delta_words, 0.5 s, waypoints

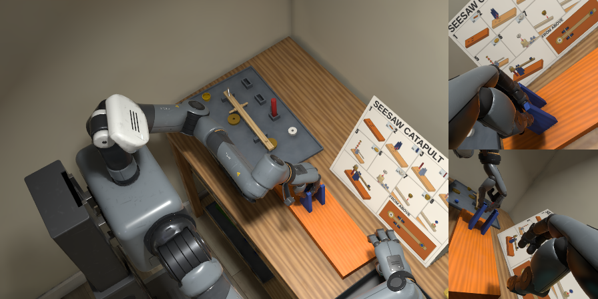R 256 1409 579, -6 87 50, -10 -50 86, 49, tips 17 14 124, 27 80 125, 6 80 124, -16 81 121. L 91 1441 789, 2 100 -1, -87 2 -48, 4, tips 17 -35 123, 24 -56 125, 6 -56 124, -14 -43 56. Camera 1562, -9 83 55, 99 11 0

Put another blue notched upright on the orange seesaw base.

R right 1 down 1 tipaway 0 open 1t500500500i500500500m500500500r500500500 L up 1 away 1 tipaway 0 open 7t500504500i500496500m500496500r500500500
